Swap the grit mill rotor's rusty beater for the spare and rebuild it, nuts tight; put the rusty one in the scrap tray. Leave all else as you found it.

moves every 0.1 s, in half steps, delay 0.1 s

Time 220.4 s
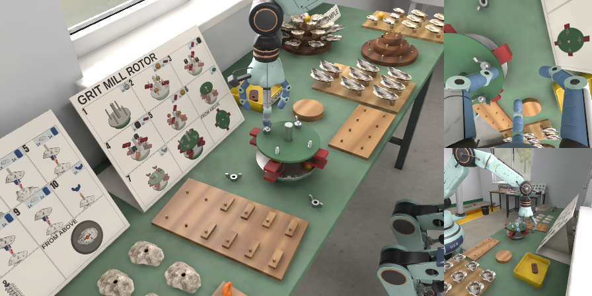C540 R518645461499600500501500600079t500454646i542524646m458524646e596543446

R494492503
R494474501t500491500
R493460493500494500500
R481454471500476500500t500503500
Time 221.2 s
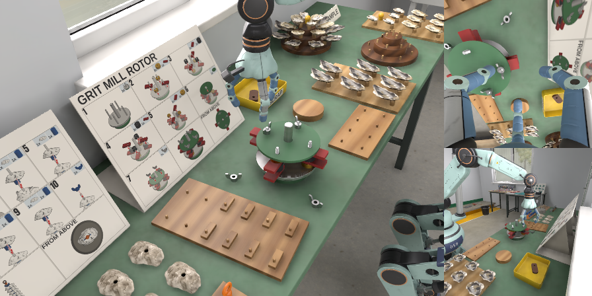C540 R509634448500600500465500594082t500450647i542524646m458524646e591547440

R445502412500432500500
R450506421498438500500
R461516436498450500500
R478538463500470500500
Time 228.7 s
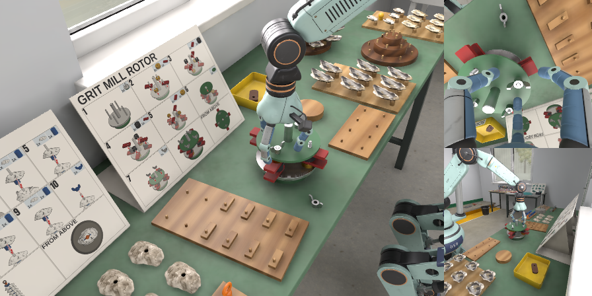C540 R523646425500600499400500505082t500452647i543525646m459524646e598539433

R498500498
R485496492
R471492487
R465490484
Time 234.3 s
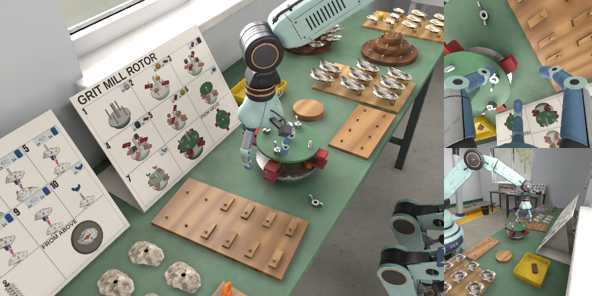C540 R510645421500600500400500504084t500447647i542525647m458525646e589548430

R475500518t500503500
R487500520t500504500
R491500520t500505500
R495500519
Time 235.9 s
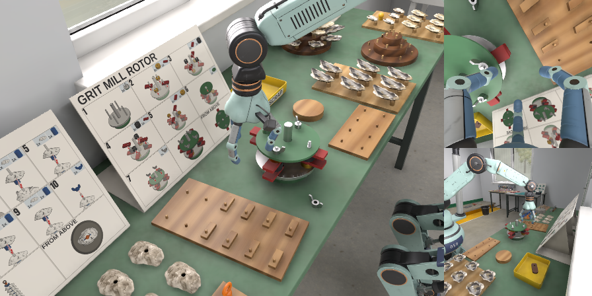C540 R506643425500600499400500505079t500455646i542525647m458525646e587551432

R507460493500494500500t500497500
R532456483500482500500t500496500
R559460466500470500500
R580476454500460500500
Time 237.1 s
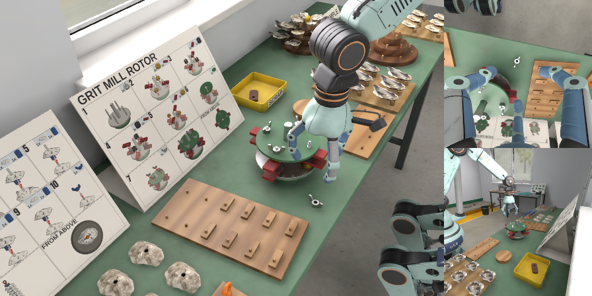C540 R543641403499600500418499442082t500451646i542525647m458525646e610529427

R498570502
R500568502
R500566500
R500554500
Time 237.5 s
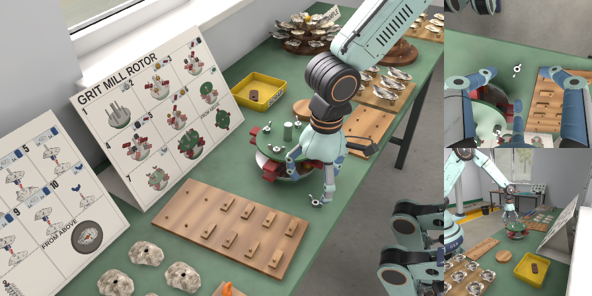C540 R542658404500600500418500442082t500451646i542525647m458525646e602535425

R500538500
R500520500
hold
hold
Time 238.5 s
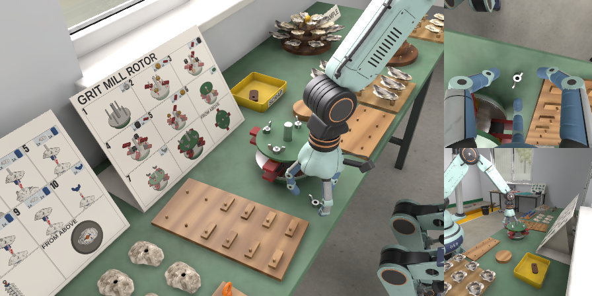C540 R543667404500600500420500440061t500463646i534520647m466520646e597540424

R500518500t500512500i489494500m510494500
Rt500512500i489494500m510494500
Rt500512500i489493500m510494500
Rt500512500i489493500m510494500
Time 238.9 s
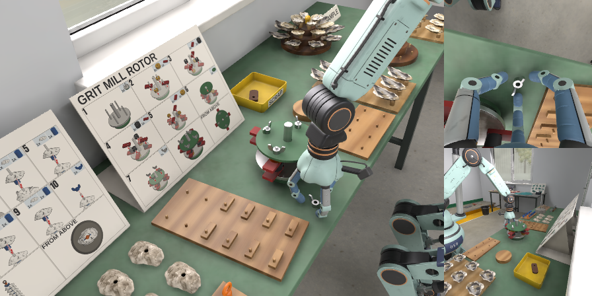C540 R543670404500600500421500439037t500475647i523514647m476514647e596541424

Rt500511500i489493499m510494500
Rt500505500i494497499m510495500
Ri495497500m505497500
R500496500t500502499i499499499
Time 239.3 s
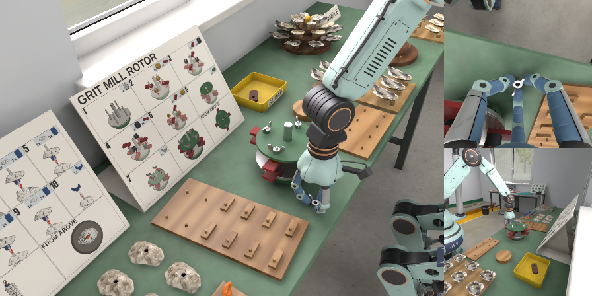C540 R543669404500600500420500439016t500485647i514508647m486509647e596541424

R500478500t500506497i494496497m504497497
R500456500t500511495i490493493m509494494
R500434502t500513494i487491492m512492492
R500420502
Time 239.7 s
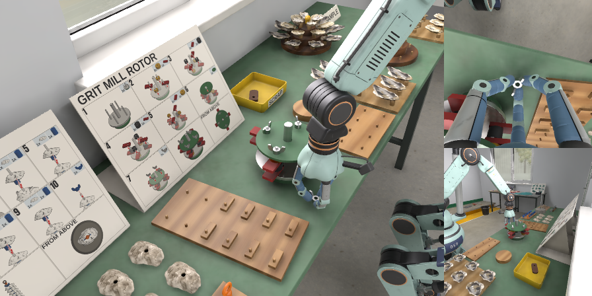C540 R543663404500600500420500439012t500486647i511507646m488508646e601537425

R500410500
R502410498i489492494m510491494
R502410502500498500500
R502418510500490500500
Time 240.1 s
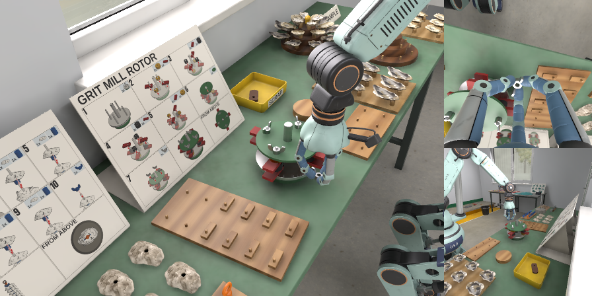C540 R543644404500600499421499439011t500486646i511507646m488508646e611529427

R498446539500462500500
R495480568502436498500
R495498582502424498500
R496502584500420500500i490492494m510490493
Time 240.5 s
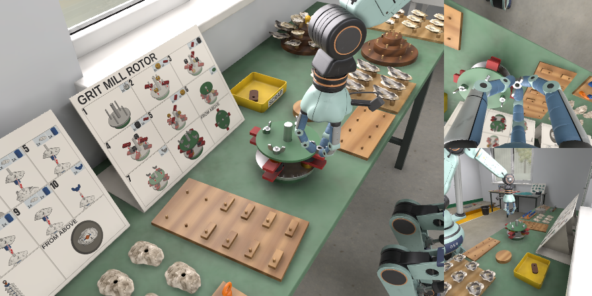C540 R543634414500600500445500416011t500486647i511506646m488508646e615526432

R498514573500428500500
R498528561502440500500
R498536535502464500500
R498534512
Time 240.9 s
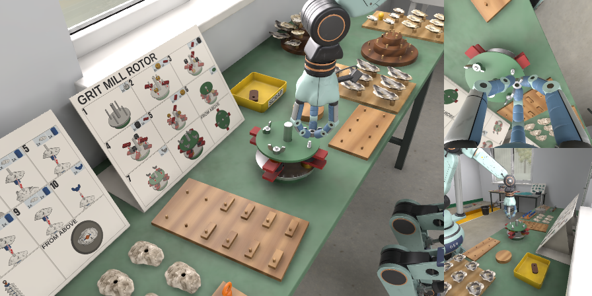C540 R542639429501600499492499400011t500486647i510506646m488508646e613528436

R500522502t500510495i493493496m507491495
R500508500500500502500t500509496i496495497m505492496
hold
Rt500510495
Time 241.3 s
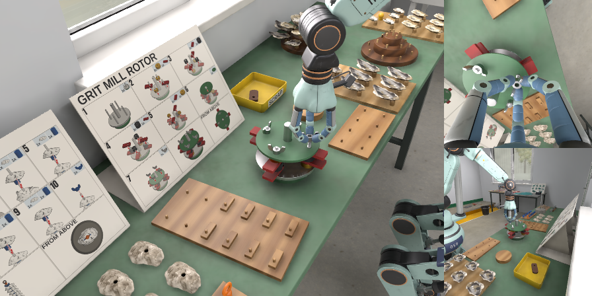C540 R542642430500600500493499400012t500485647i511506646m487507646e612528436

hold
hold
hold
R500504498
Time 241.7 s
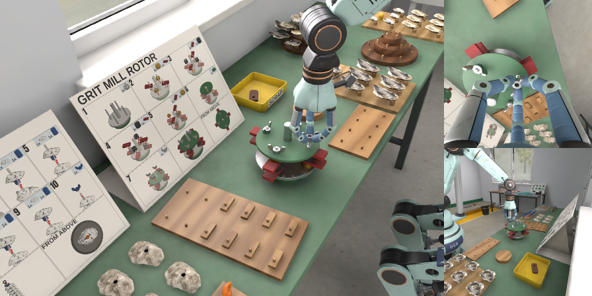C540 R542642430500600500493500400012t500485647i511506646m487507646e612528436

R500508498
R500510498
R500508500
R500508500
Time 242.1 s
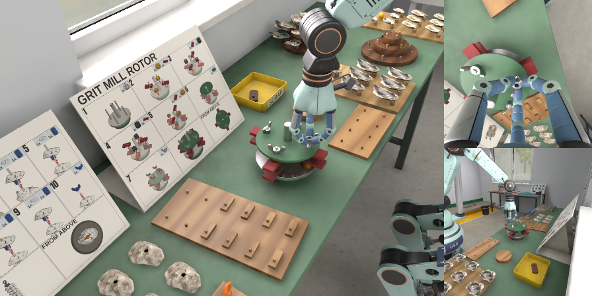C540 R542644429500600500493500400010t500486646i510505645m487507646e611529436

R500500500t500511495i495494497m507491495
Ri495494497m507491495
Rt500511495
hold
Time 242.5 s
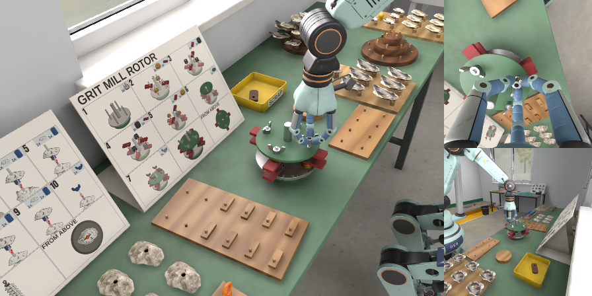C540 R542644429500600500493500400011t500486647i510506645m487507646e611529436

hold
hold
R498494500t500510495i498495498m505492496
R498488500502500500500
hold
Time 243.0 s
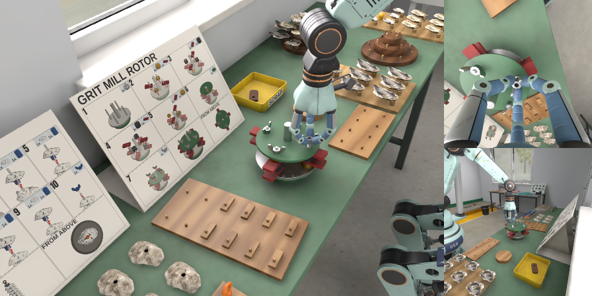C540 R542643429500600500493500400011t500485647i510506645m487507646e612529436

Rt500511495
hold
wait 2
R502500500
R504504499
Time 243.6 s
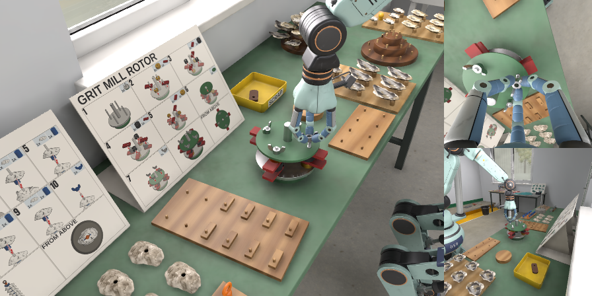C540 R542642429500600500493500400011t500486647i510506645m487507646e612529436

R504506499
R502508500
R502508500
R500510500t500511494m506493496
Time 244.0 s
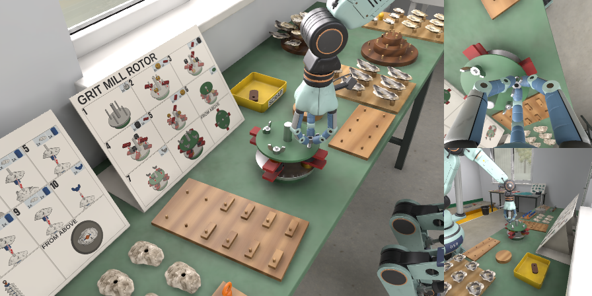C540 R543644429500600500493500400008t500488646i510504645m488506645e612529435

R500510500
R500508500i497496499
R500506500t500510495m506492496
Ri497496498m506492496
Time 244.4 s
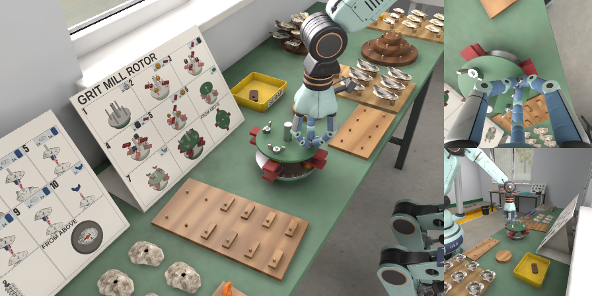C540 R543646429500600500493500400007t500489645i510504645m488506645e611529435

Ri496496497
Rm507491495
hold
Ri495494497m508490494
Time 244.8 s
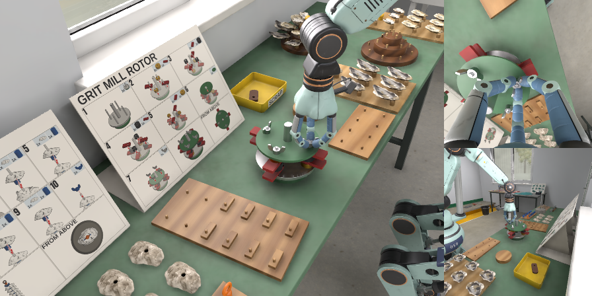C540 R543646429500600500493500400011t500486646i510505646m487508646e611529435

Rt500511494m509489494
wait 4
Rt500509496i497496498m507492496
Rt500503499i499499499m502497499
Rt500499500i501501500m499501500
Rt500497500i503502500m497502500
Rt500495500i506503500m495502500
Rt500481499i519510500m483508499
Rt500471499i527515500m470516498
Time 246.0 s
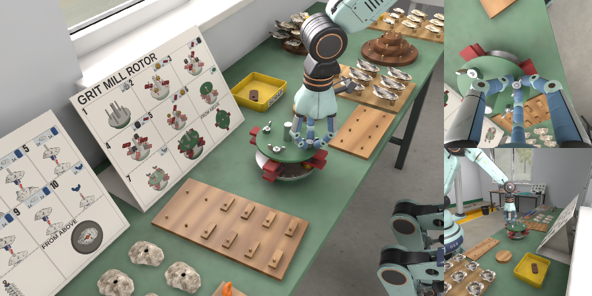C540 R543646429500600500493500400025t500479647i516509646m481511646e611529435

Rt500472500i526515501m473515500
Rm484509500
hold
hold
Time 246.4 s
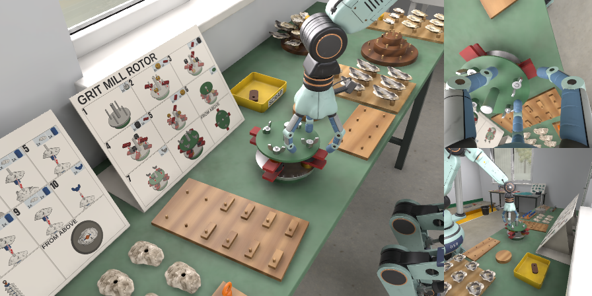C540 R543646429500600500493500400081t500452647i541523647m457524646e611529435

R498496488
R496494476
R493492471
R497492470
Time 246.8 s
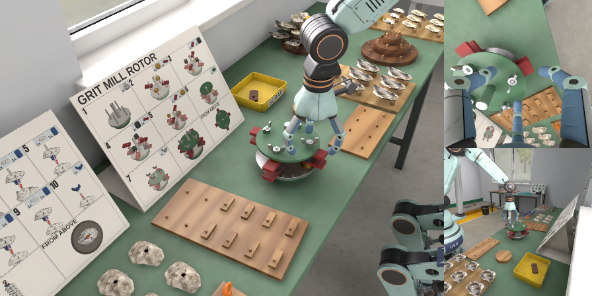C540 R542644425500600501493501400082t500451647i542524647m457524646e610529434

R517496471
R534498470
R524500460
R502500451
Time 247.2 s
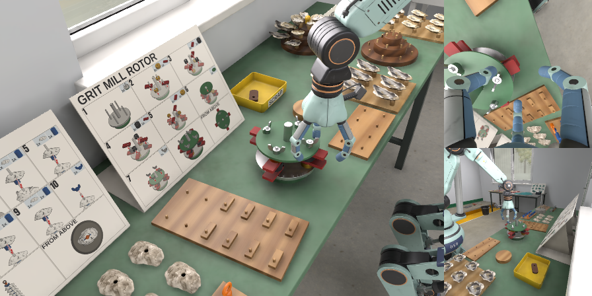C540 R546644417500600501493501400083t500449647i542524647m457524646e613528432

R477502457
R459500472t500503500
R453500498t500504499m501500500
R455500522
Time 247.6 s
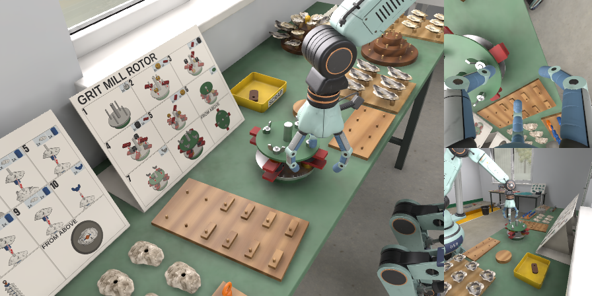C540 R539644412500600501492501400082t500451647i542524647m457524646e608531429

R472500541t500502500
R496500551t500499500
R524500545t500498501
R541500528t500495501
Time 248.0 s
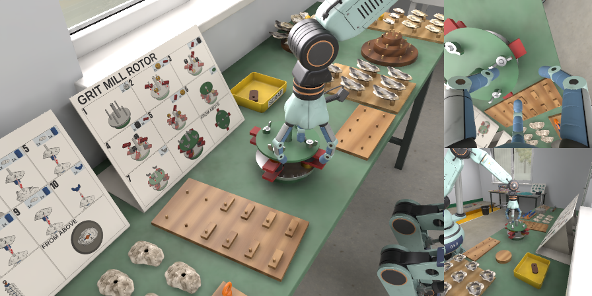C540 R539644422500600500493500400079t500455646i542524647m458524646e608531433

R549500504t500495501
R548500482t500495500
R530500461t500497500
R506500448
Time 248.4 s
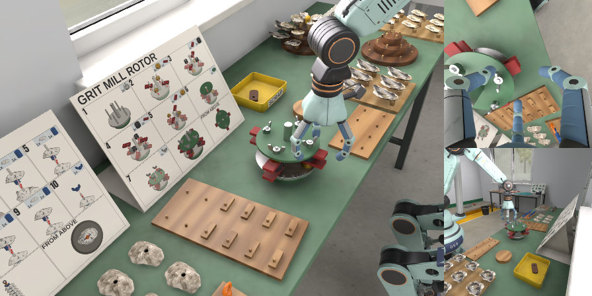C540 R546644417500600501493500400084t500447647i542524647m458524646e613527432

R478502455t500502500
R459502472t500504500
R451502496t500505500
R452502518
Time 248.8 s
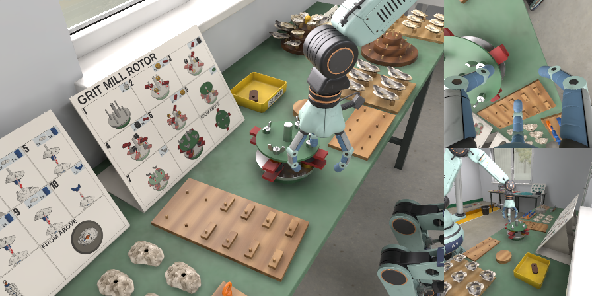C540 R539644413500600501492501400081t500451647i542524647m458525646e608531430

R468500540t500503499
R490500550
R520500545t500498500
R542500532
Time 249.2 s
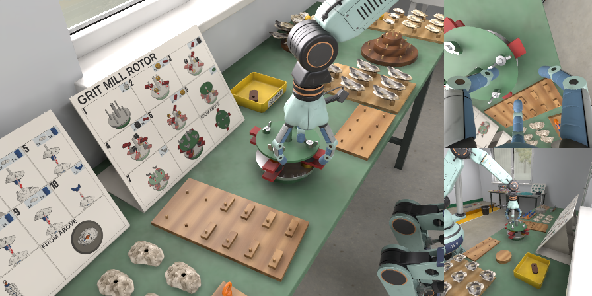C540 R538644422500600500493500400079t500455646i542524647m458525646e607531432

R550500506t500495501
R548500484
R530500461t500497500
R506500448t500499500
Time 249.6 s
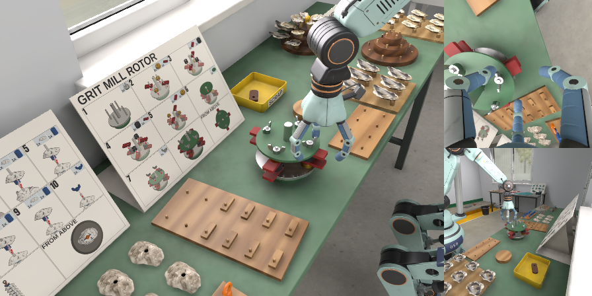C540 R546644419500600500493500400083t500448647i542524647m458524646e613528432

R480502455
R460502468t500503500
R452502494t500505500
R452502518
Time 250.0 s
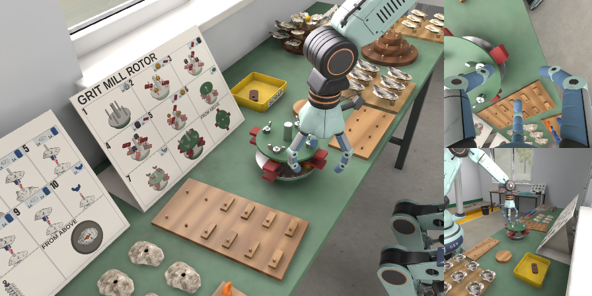C540 R540645412500600501492501400083t500449647i542524647m458525646e608531429

R468500540t500504500
R490500550
R518500546t500499500
R538500532t500496500
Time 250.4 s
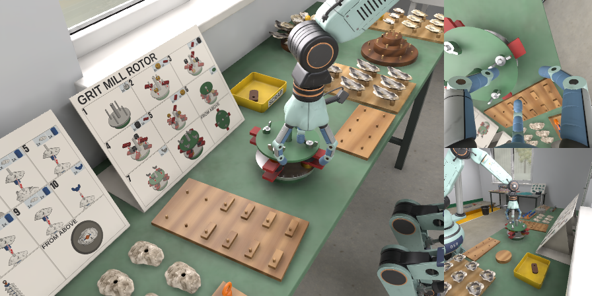C540 R537645421500600500493500400078t500456646i542524647m458525646e607532432

R550500506t500495500
R550500484t500495500
R532500462t500496500
R508500450
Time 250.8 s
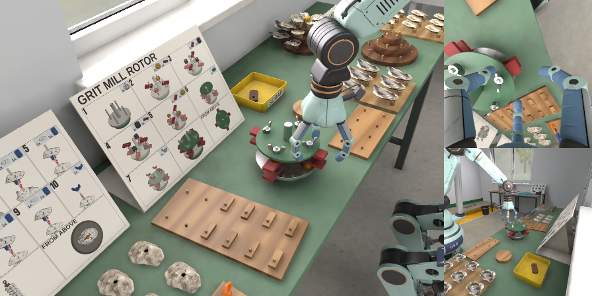C540 R546645419499600500493500400083t500448646i542524647m458524646e613528432

R482502452t500502500
R462500466
R450500490t500505500
R452500516t500506500
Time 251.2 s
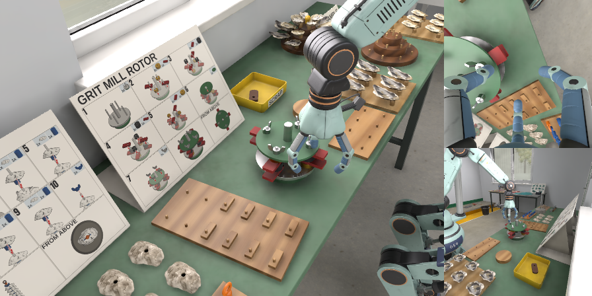C540 R539645413500600501492501400081t500451646i542524647m458525646e608531429

R468500538
R490502548
R516502546
R538500534t500497501
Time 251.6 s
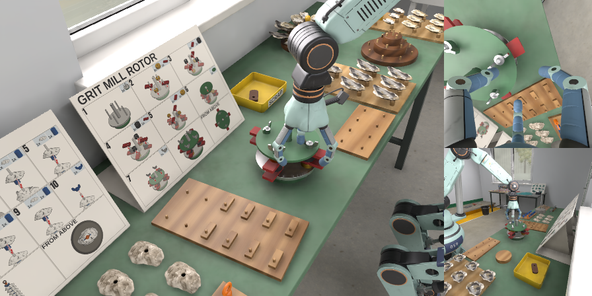C540 R538645421500600500493500400078t500455646i542524647m458524646e607532432

R546498509t500495501
R544500487t500495501
R530500475t500496500
R514500473
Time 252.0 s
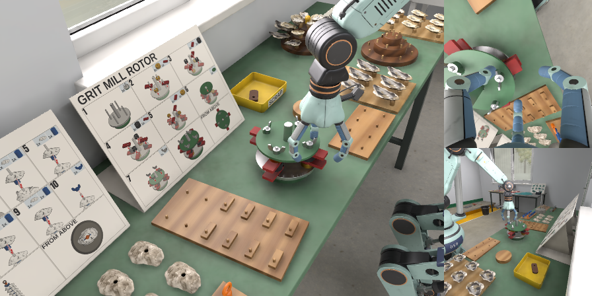C540 R546645419500600500493500400083t500448647i542524647m458525646e612528433

R502500475
R499500480t500503500
R495500483
R493500485t500506500
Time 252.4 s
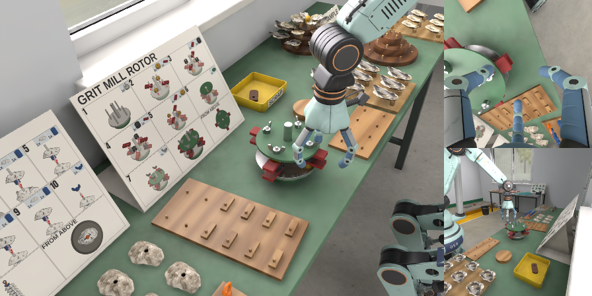C540 R545645415500600501493501400085t500446647i542524647m458525646e612528431

R494500489
Rt500509499
Rt500510499
Rt500511499
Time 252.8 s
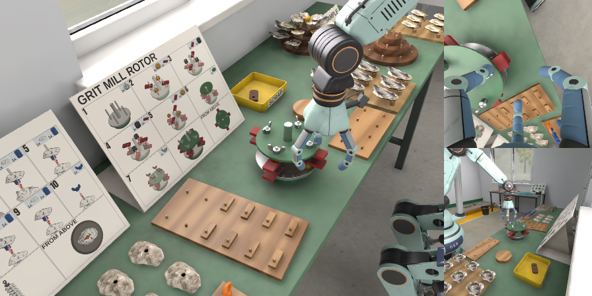C540 R545645415500600501492501400085t500445647i542524647m458525646e611529431

Rt500512499
R497500496t500513499
Rt500513499
Rt500514499
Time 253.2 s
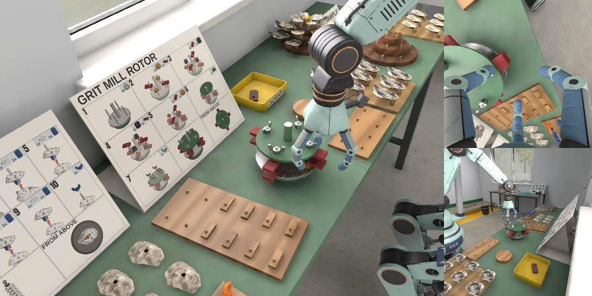C540 R545645415500600501492501400084t500447647i542524647m458525646e611529431

Rt500514499
Rt500514499
Rt500514498
hold
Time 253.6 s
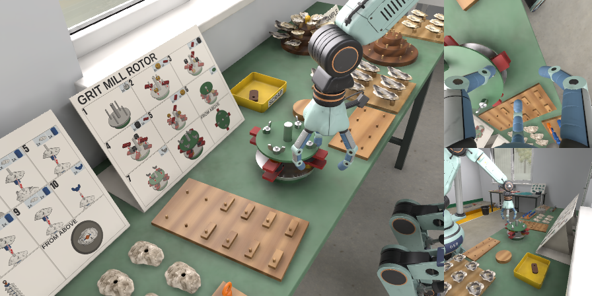C540 R545645415500600501492501400082t500450647i542524647m458525646e611529431

hold
Rt500513498
Rt500513499
R498498498
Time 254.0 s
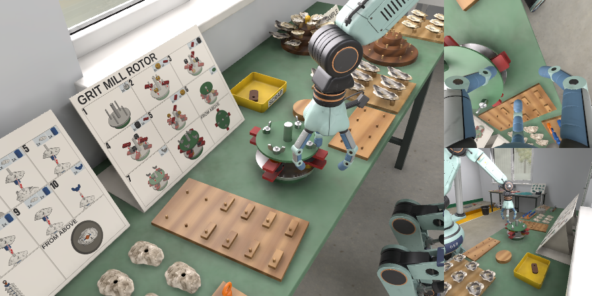C540 R545645415500600501492501400081t500451646i542524647m458525646e611529431

R505494505t500512499
R508486509
R503470506t500506499
R498452511t500498500
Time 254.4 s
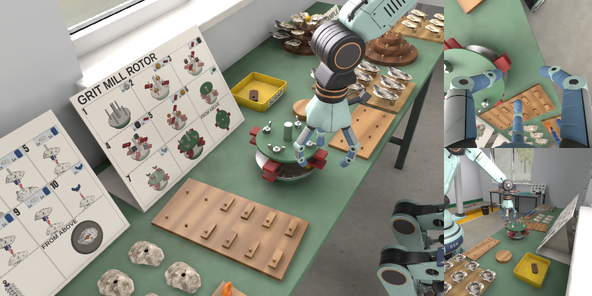C540 R546641416500600500493500400074t500462645i542524647m458525646e614527432

R494436523t500491501
R485434543t500490501
R475448567t500492501
R469464580
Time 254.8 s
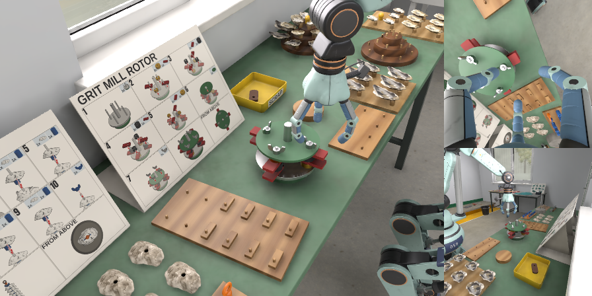C540 R542628427500600500493500400080t500452646i542524647m458524646e619525435

R471472580t500498500
R476478565
R482484548
R488490528
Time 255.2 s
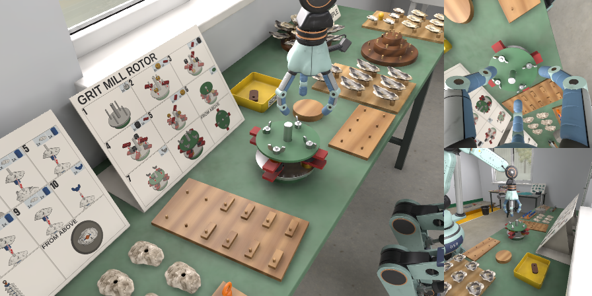C540 R538624439500600500493500400081t500451646i542524647m458525646e617526438

hold
hold
hold
hold
